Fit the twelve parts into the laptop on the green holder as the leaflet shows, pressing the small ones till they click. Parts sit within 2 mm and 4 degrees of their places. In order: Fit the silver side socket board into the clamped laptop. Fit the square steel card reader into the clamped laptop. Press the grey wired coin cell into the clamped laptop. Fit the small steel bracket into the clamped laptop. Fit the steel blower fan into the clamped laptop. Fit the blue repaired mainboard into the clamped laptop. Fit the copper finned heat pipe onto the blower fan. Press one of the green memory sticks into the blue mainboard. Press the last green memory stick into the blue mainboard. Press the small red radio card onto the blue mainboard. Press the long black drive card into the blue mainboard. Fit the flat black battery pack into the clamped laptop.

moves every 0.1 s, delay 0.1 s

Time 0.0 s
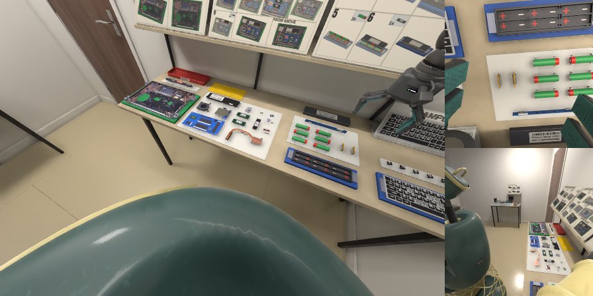C553 R625582339500600500433500574112e645500223 E548554

hold
B500500501
B500500505
B500500511
B500500517
B500500522
R499500501 B500500527
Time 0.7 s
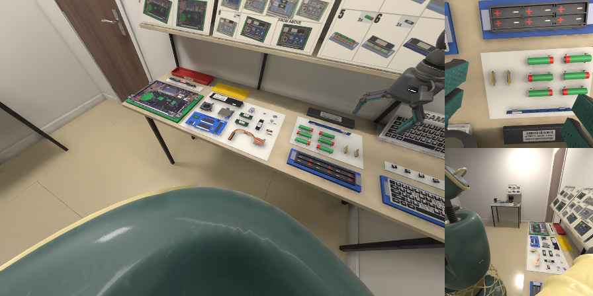C553 R625582339500600500433500574112e645500223 E548554

B500500532
B500500537
B500500542
B500500546
R499500501 B500500551
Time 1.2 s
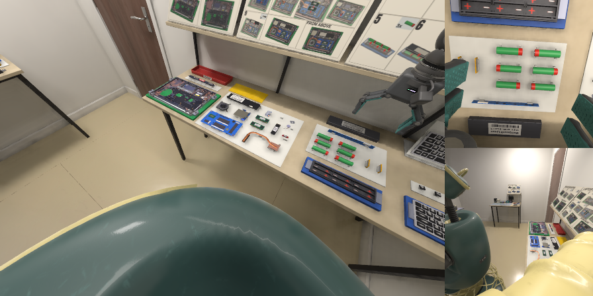C553 R625582339500600500433500574112e645500223 E548554

B500500555
B500500559
B500500564
B500500567
R499500501 B500500570
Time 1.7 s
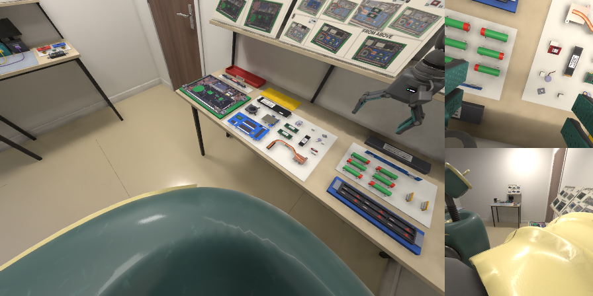C553 R625582340500600500433500574112e645500224 E548554

B500500574
B500500577
B500500579
R499499500 B500500580
B500500582
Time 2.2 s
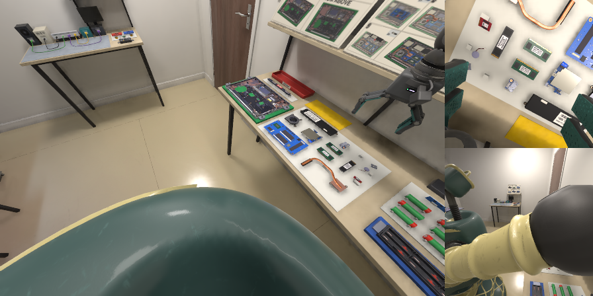C553 R625583340500600500433500574112e645500224 E548554

B500500584
R499500501 B500500586
B500500587
B500500587
B500500587
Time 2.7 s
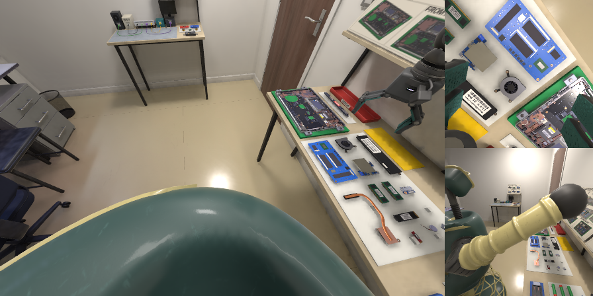C553 R625582340500600500433500574112e645500224 E548554

B500500587
B500500586
B500500585
B500500584
B500500583
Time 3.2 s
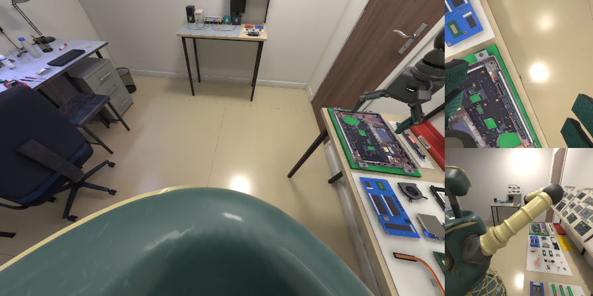C553 R625582340500600500433500574112e645500224 E548554

B500500581
B500500579
B500500576
B500500573
R500500499 B500500570
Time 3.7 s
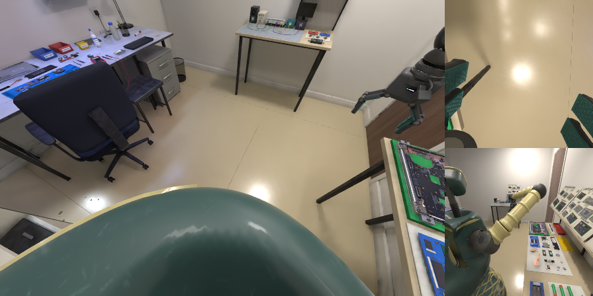C553 R625582340500600500433500574112e645500224 E548554

B500500567
B500500564
B500500560
B500500556
B500500551
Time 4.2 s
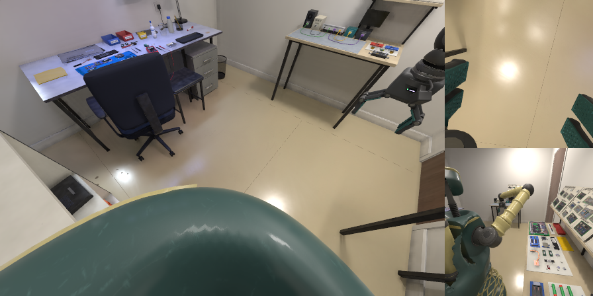C553 R625582340500600500433500574112e645500224 E548554

B500500547
R500499499 B500500542
B500500537
B500500532
B500500527
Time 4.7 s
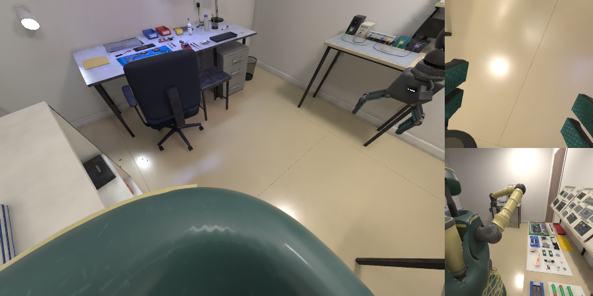C553 R625582339500600500433500574112e645500223 E548554

R500500500 B500500522
B500500516
R501500499 B500500511
hold
B503500501
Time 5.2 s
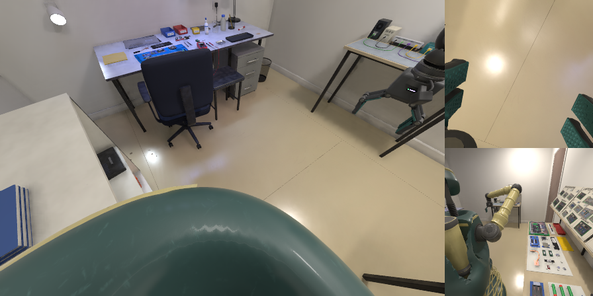C553 R625582339500600500433500574112e645500223 E548554

B510500500
B519500500
B528500500
B537500499
B545500499
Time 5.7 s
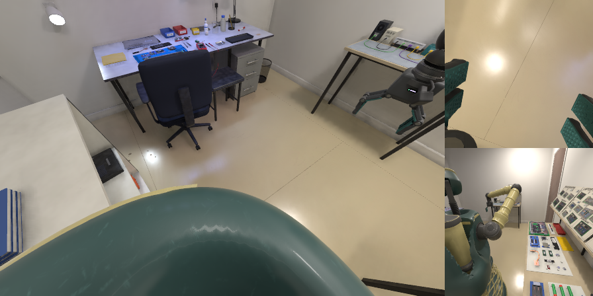C553 R625582339500600500433500574112e647500225 E548554

B552500500
B558500500
B562500500
B566500500
R500500500 B568500500
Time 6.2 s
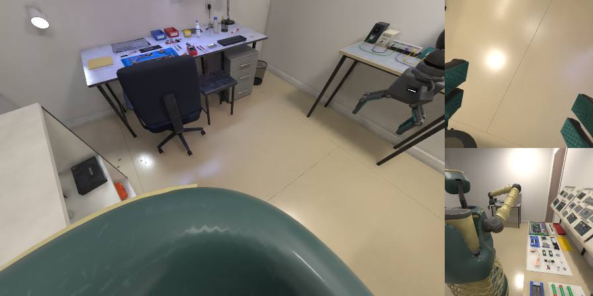C553 R625582339500600500433500574112e645500223 E548554

B567500500
B566500500
B564500500
B560500500
B554500500
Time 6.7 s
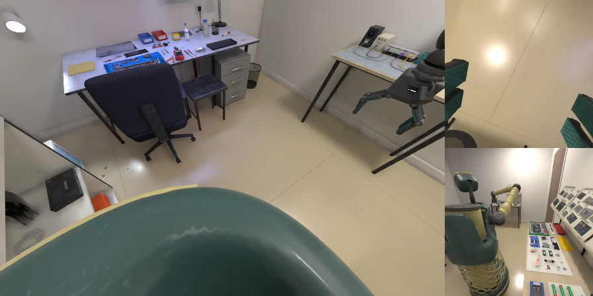C553 R625582339500600500433500574112e645500223 E548554

B547500500
B540500500
B532500500
B522500500
B512500500
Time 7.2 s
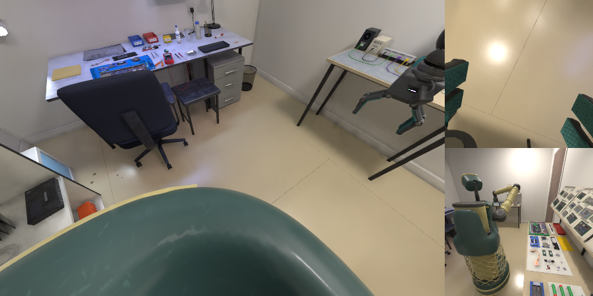C554 R625583339500600500433500574112e645500223 E548554

B504500498
B500500493
B500500486
B500500478
R501500499 B499500471
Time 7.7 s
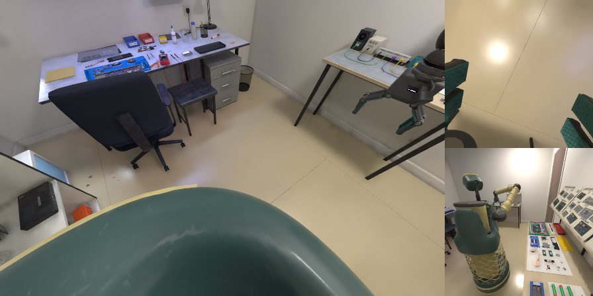C553 R625582339500600500433500574112e645500223 E548554

B499500463
B500500456
B500500449
B500500443
R500499499 B500500438
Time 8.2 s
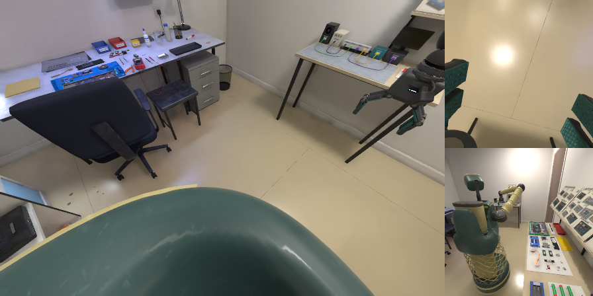C554 R625583339500600500433500574112e645500223 E548554

B500500433
B500500428
R500500499 B500500424
B500500421
B500500419
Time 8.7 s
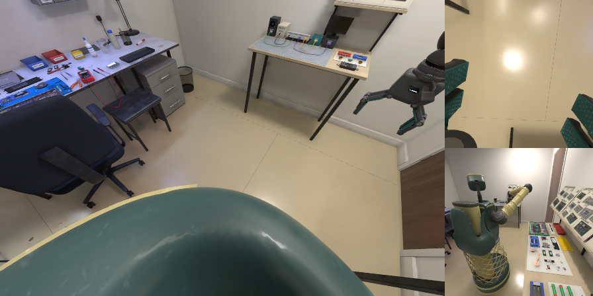C553 R626582339500600500433500574112e645500223 E548554

B500500417
B500500416
B500500416
B500500417
B500500418
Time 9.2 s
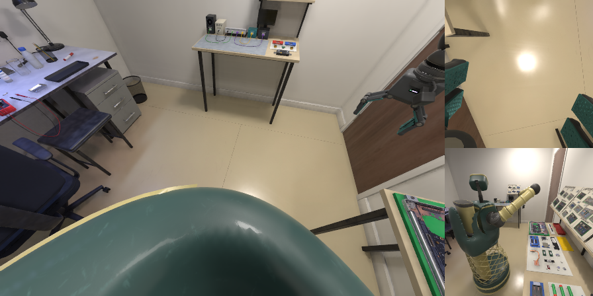C553 R626582339500600500433500574112e645500223 E548554

B500500420
B500500422
B500500426
B500500431
B500500435
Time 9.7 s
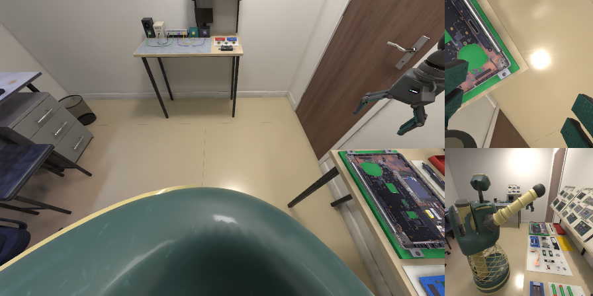C553 R626582339500600500433500574112e645500223 E548554

B500500440
B500500447
R499500501 B500500454
B500500460
R499500501 B500500467
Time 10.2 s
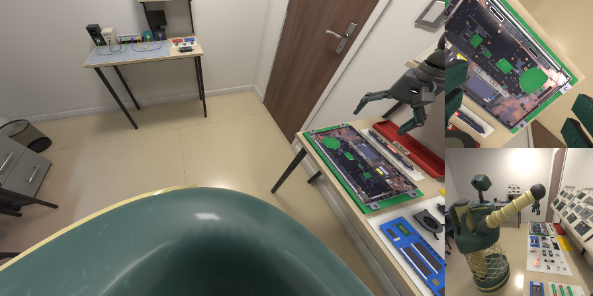C553 R625582339500600500433500574112e645500223 E548554

R499499501 B500500474
B500500482
R498500502 B500500490
hold
hold
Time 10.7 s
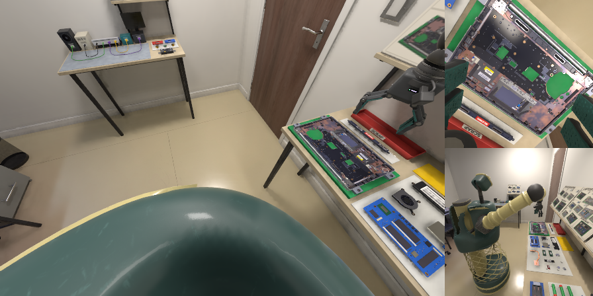C553 R625582339500600500433500574112e645500223 E548554

hold
hold
E495500
E476500
E447500
E414500
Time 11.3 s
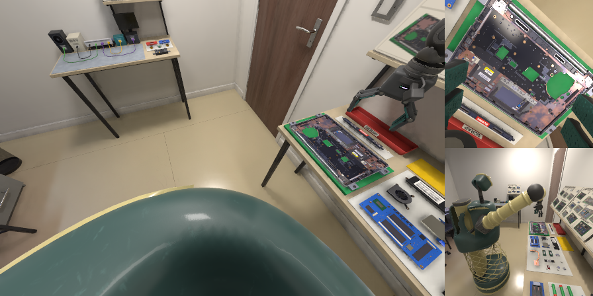C553 R619582346500600500429500570112e645500231 E545554

E385500
E363500
E350500
E348500
E357500
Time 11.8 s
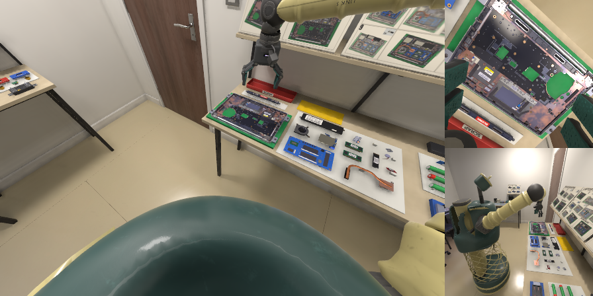C553 R524582395500600500401500512112e615500320 E507554

E376500
E404500
E439500
R500500500
hold
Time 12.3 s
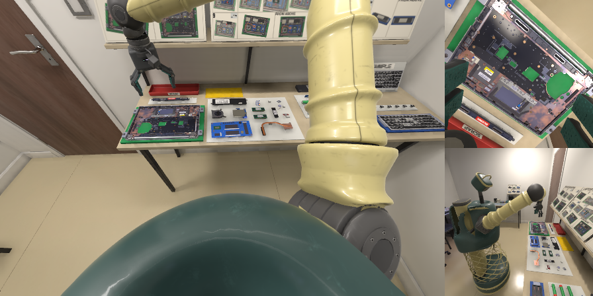C553 R433582383500600500410500457112e550500368 E474554

hold
hold
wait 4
R499500501501500500500
R498501502503501501500
R497503503505502502500e499492495
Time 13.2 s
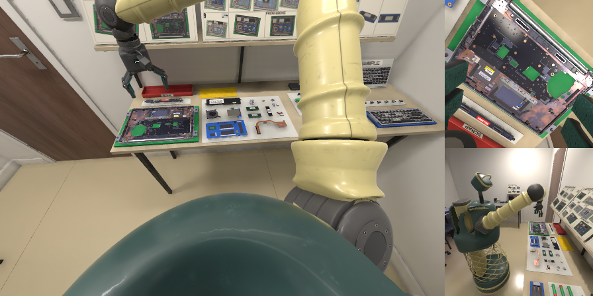C553 R429583382500600501411500455112e546500370 E473554

R497504505507502502500
R496504507509501502500e496487491
R495505508510501503500e495485488
R494503509511502505500e496482486
R494502510513501506500e496481485
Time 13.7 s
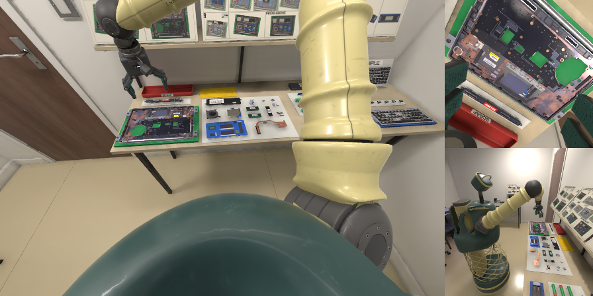C553 R427585385495599516409502458112e544494365 E473554

R494502511514500506500e495478483
R495502511514500507500e494477480
R495500511514499508500e494475477
R497498510514497508500e494474475
R499496509514496508500e495473472
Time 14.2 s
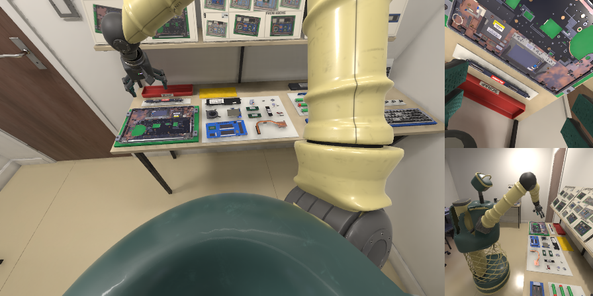C553 R424586392483590540409501458112e541483356 E473554

R500495506512495508500e495472469
R500492503511493509500e495471467
R500488500509491509500e495471465
R501486497508490508500e496472462
R507489497506490506500e495474461
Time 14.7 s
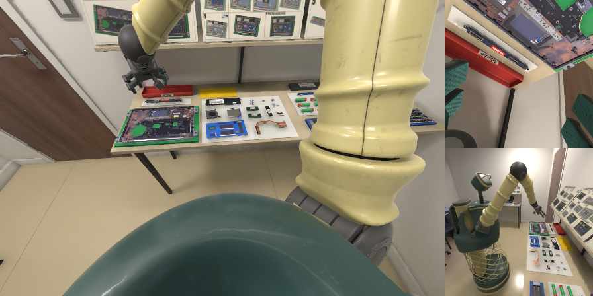C553 R424582394464577553415497447112e538468340 E473554

R520506502502492503500e490479465
R537524510497496499500e485485474
R549535515494500496500e483491480
R556533514493502496500e481492481
R562530509492502495500e478491478
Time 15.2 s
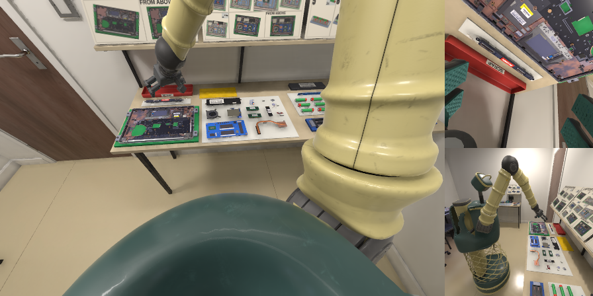C554 R441591398458577548421494440112e534458324 E473554

R566524504491503493500
R569520501490505493500
R569514498490506493500e476493475
R571510493489507492500e476494475
R571505489489509492500
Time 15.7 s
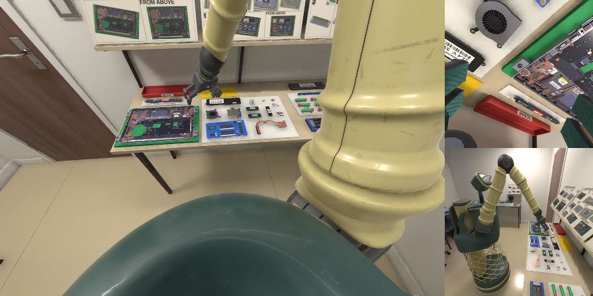C553 R477602399469588536416492446112e526455314 E473554

R569501485489510492500
R566497483489510492500e475497478
R562495480489510493500
R558492478489511493500
R553490476490511493500e478499482
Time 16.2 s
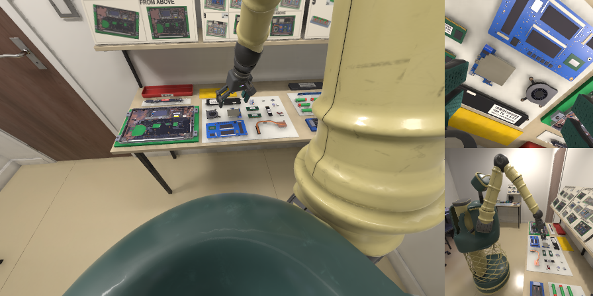C553 R514602389485597520407493464112e519452303 E473554

R547488476491510494500e484499484
R543488477492510495500e485500486
R538489478492509495500e484501487
R530489479493508496500e486501489
R525490481494507496500e488501491
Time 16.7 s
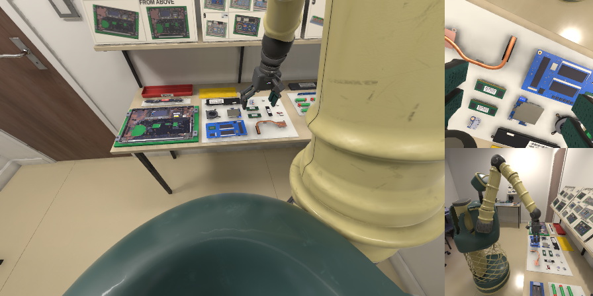C553 R538595376495600507402497482112e513451295 E473554

R521491485495506497500
R515493488496505498500
R510495491498504498500
R505497495499502498500
hold
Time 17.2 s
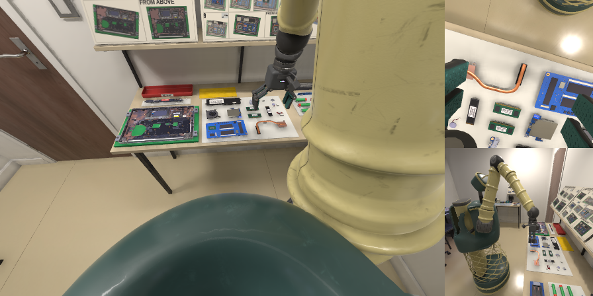C553 R547591369499600501400499492112e509450291 E473554

R500500500
hold
hold
hold
hold
R499497504
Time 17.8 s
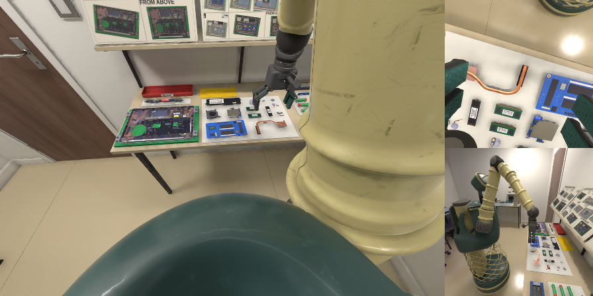C553 R547591369500600500400500492112e508451290 E473554

R499493509
R498492518501501499500
R497494528502502498460
R497495539503502498460
R497497546503502498460
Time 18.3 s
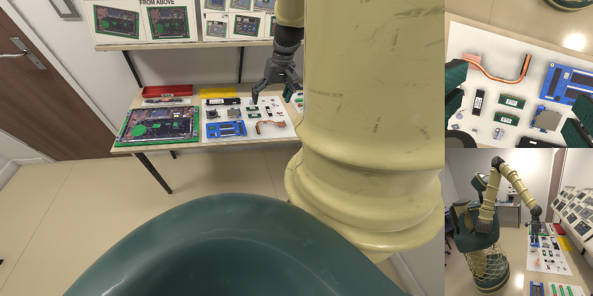C553 R546588376501600502400502494112e506452293 E473554

R497501549503502498460e490514532
R496506550504502497464
R495510551504502497500
R495512550504502497500
R496517548504502497500
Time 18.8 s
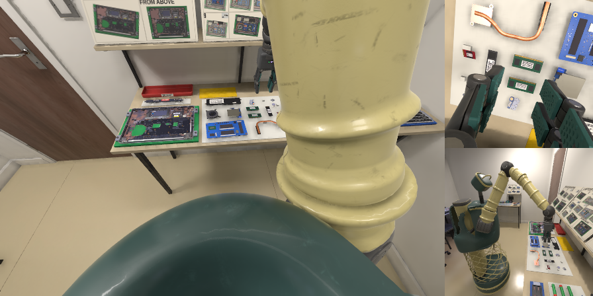C553 R545590403506600506400506498046e502460311 E473554

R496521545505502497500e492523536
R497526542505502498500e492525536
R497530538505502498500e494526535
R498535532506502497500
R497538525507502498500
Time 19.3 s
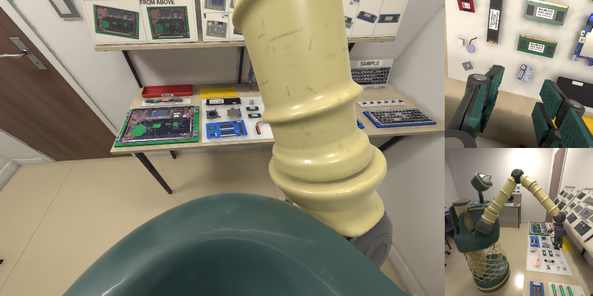C553 R543602426511599512401511502046e498473331 E473554

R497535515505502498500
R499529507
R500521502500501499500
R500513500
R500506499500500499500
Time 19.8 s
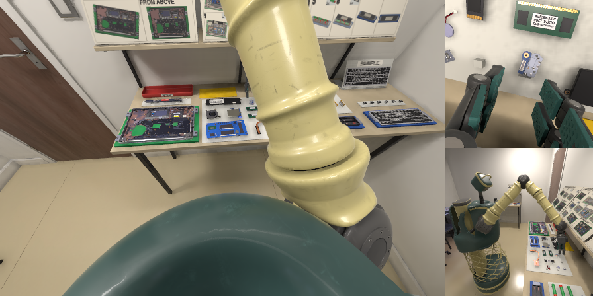C553 R542619434515597517401514506046e496483342 E473554

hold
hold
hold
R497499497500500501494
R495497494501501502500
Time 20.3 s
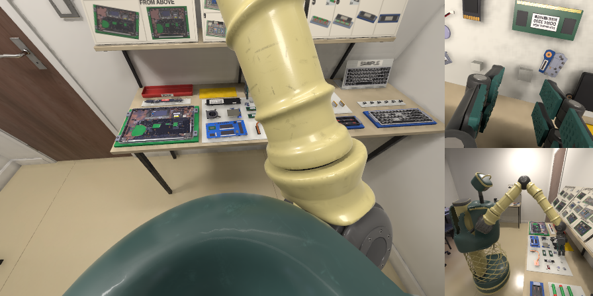C553 R542621434516597517401515506046e496484343 E473554

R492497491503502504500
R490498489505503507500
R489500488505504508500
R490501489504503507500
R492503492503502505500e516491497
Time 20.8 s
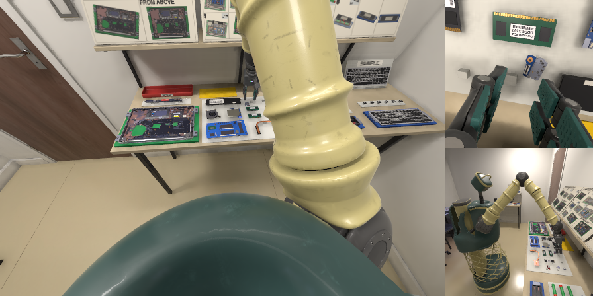C553 R538620429508597522401505511040e503477339 E473554

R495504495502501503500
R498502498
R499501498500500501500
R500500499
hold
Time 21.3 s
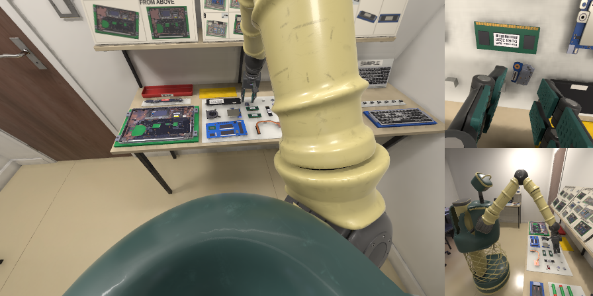C553 R535622427503597525401500513040e508474338 E473554

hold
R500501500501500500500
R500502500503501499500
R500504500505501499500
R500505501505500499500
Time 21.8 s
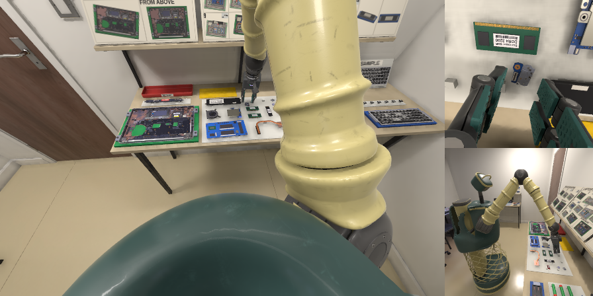C553 R535622427504596527401500514040e509474338 E473554

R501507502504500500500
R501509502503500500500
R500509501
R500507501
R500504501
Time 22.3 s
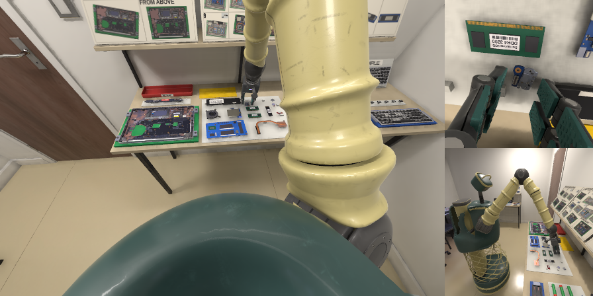C553 R536627428504594533401500514040e515474341 E473554

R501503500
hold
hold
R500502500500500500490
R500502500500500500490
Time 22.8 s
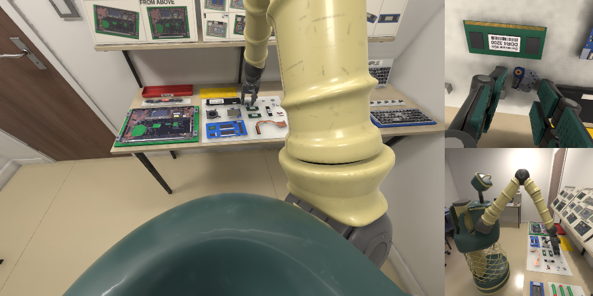C553 R536628428504594533401500514040e516475342 E473554

R499502500500500500482
R499502500
R498502500
hold
hold
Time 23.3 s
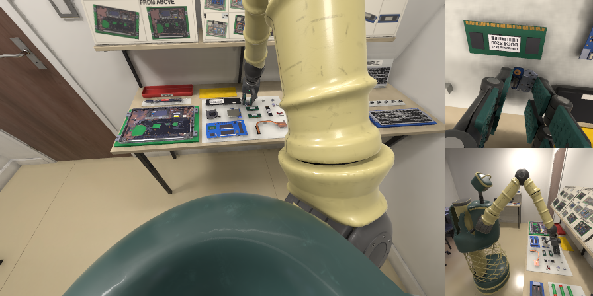C553 R536627428505594533401500514027e515475342 E473554

hold
R499499500
R499495499
R499490500
R501487499500499500500
R508490499500497500500
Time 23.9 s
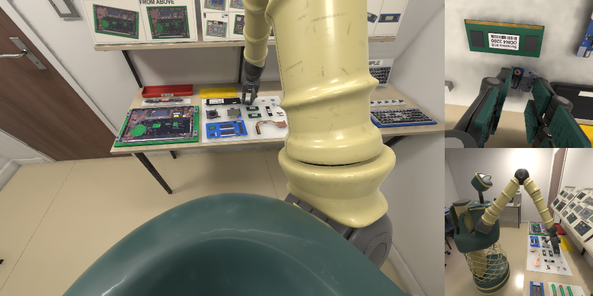C553 R535625428504594533401500514027e514474340 E473554

R516494499500494500500
R523498499500489501500
R526500497499485501500
R525501498499485501500
R521502499500487501500
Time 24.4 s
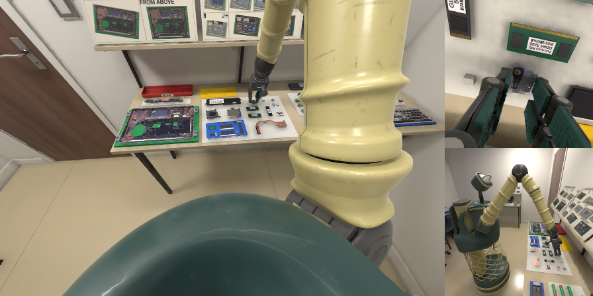C553 R545623427499594533400499498027e533469340 E473554

R516503499500491500500
R512505498500495500500
R505505500500498500500
R501506501500499500500
R500506501
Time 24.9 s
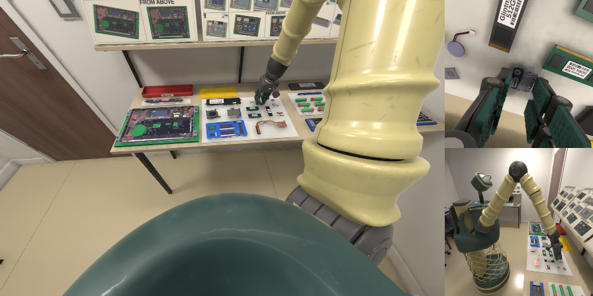C553 R553625427493594532401498483027e551470342 E473554

R500506501
R499504500
R499502500
hold
R499501500500500500515
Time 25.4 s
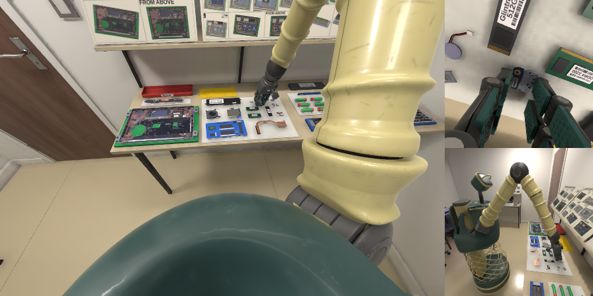C553 R553627427493594532402498483027e551472344 E473554

R499501500500500500508
hold
hold
R500501500
hold
